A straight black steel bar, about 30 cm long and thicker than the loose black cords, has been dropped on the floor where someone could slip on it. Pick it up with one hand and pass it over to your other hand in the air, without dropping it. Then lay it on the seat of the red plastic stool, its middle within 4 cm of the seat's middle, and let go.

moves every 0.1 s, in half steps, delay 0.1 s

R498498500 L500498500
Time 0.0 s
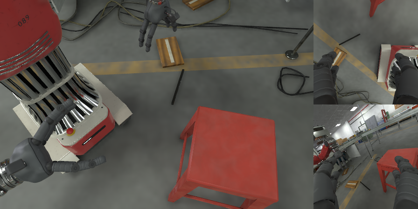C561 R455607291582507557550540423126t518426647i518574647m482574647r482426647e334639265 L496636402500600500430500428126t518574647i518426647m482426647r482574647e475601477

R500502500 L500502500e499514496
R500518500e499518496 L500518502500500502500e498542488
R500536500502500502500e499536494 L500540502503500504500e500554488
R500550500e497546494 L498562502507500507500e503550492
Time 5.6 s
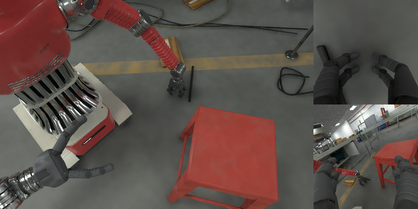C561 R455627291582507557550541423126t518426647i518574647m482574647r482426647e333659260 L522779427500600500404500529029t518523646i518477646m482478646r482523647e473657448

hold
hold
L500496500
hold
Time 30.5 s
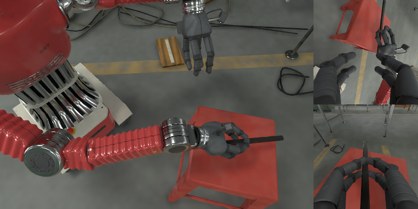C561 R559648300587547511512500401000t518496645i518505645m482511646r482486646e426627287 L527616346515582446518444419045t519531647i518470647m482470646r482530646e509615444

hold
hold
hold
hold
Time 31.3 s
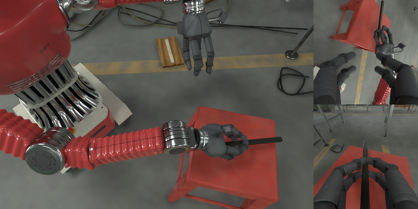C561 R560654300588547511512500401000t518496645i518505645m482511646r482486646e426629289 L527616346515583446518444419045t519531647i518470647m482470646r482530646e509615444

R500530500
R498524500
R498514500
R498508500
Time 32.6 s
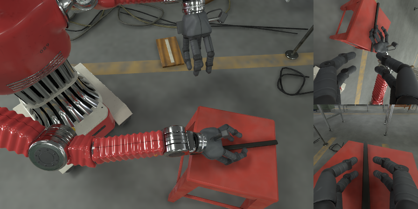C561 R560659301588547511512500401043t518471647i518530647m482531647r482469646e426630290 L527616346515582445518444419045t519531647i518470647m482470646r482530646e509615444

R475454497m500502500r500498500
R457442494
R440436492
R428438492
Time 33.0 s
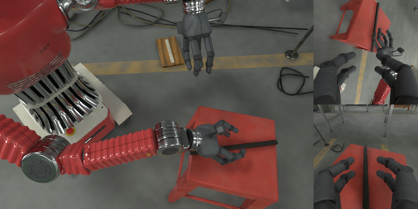C561 R552648299588547510512500401050t518467646i518533647m482533647r482466646e420634281 L527616346515582445518443419045t519531647i518470647m482470646r482530646e509615444

R424438493
R430442492e461512453
R442448492e470502460
R467468497
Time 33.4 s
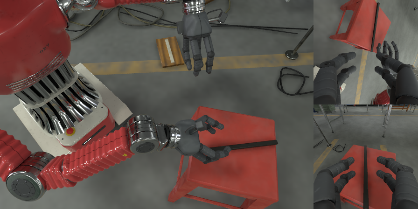C561 R538636298588547510512499401050t518467646i518533647m482533647r482467646e412638271 L527616346515582445518443419045t519531647i518470647m482470646r482530646e509615444

R488488500
hold
R498496500
hold
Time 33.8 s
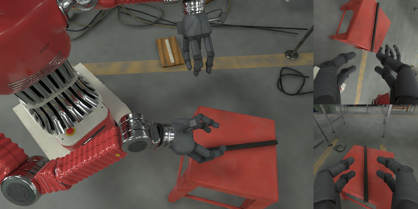C561 R536635298588547511512500401050t518467646i518533647m482533647r482467646e411638270 L527616346515582445518444419045t519531647i518470647m482470646r482530646e509615444

hold
hold
hold
hold
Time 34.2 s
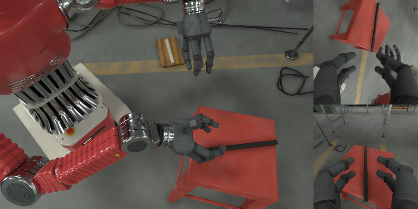C561 R536635297588547511512500401050t518467646i518533647m482533647r482467646e411638270 L527616346515582445518444419045t519531647i518470647m482470646r482530646e509615444

hold
hold
hold
hold
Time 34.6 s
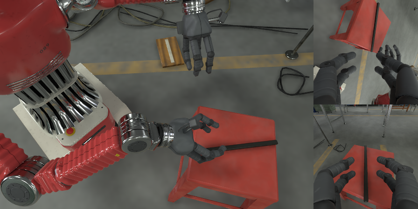C561 R536635297588547511512500401050t518467646i518533647m482533647r482467646e411638270 L527616346515582445518444419045t519531647i518470647m482470646r482530646e509615444

done
